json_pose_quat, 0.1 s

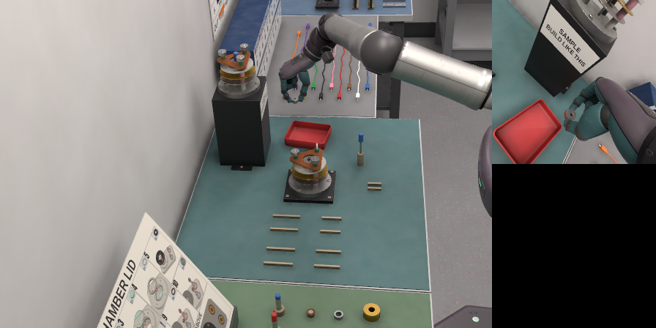R 654 -298 128, 1 0 -100, 96 28 1, 8, tips 15 30 124, 16 60 125, 7 45 62, -10 42 56, -22 42 50. Base. Camera 308 1378 1180, 23 -77 -60, -97 -23 -8
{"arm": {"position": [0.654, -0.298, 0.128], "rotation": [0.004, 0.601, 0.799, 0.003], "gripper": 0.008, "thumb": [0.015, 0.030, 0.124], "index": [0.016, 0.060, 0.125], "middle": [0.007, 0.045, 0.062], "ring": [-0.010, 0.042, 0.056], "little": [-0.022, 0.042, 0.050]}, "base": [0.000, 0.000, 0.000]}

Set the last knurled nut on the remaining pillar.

{"arm": {"position": [0.630, -0.257, 0.141], "rotation": [-0.002, 0.560, 0.829, 0.000], "gripper": 0.000, "thumb": [0.016, 0.041, 0.121], "index": [0.017, 0.049, 0.122], "little": [-0.021, 0.042, 0.050]}}
